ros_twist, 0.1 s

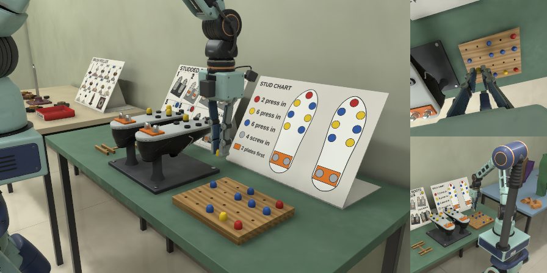R 476 -165 131, 0 0 -100, 4 -100 0, 16. Base. Camera -37 -772 404, 58 76 -30, 79 -61 0

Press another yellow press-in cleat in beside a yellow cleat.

twist: {linear: {x: 0.095, y: 0.170, z: 0.137}, angular: {x: 0.00, y: 0.00, z: 0.00}}
gripper: {position: 0.000}
cmd_vel: {linear: {x: 0.000, y: 0.000}, angular: {z: 0.00}}
